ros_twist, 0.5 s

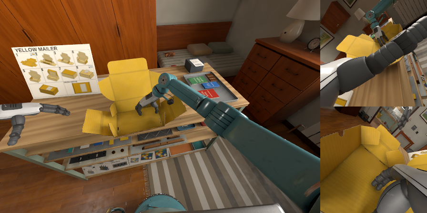R 560 35 836, 0 1 -100, -5 100 1, 75, tips 16 0 124, 21 90 125, 5 89 125. L 442 422 948, 10 -12 -99, -60 78 -15, 96, tips 122 0 32, 23 -111 121, 3 -112 129. Base. Head -4 48. Camera 155 -6 1333, 67 -5 -74, -7 -100 0

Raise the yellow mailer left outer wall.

right_twist: {linear: {x: 0.000, y: 0.000, z: 0.000}, angular: {x: 0.00, y: 0.00, z: 0.00}}
right_gripper: {position: 0.071}
right_thumb: {thumb_x: 0.000, thumb_y: 0.000, thumb_z: 0.000}
right_index: {index_x: 0.000, index_y: 0.000, index_z: 0.000}
right_middle: {middle_x: 0.000, middle_y: 0.000, middle_z: 0.000}
left_twist: {linear: {x: 0.010, y: -0.025, z: -0.003}, angular: {x: -0.03, y: -0.02, z: -0.02}}
left_gripper: {position: 0.068}
left_thumb: {thumb_x: 0.000, thumb_y: 0.000, thumb_z: 0.000}
left_index: {index_x: -0.003, index_y: 0.057, index_z: 0.005}
left_middle: {middle_x: 0.001, middle_y: 0.037, middle_z: 0.001}
cmd_vel: {linear: {x: 0.000, y: 0.000}, angular: {z: 0.000}}
head: {pan: 0.00, tilt: 0.00}
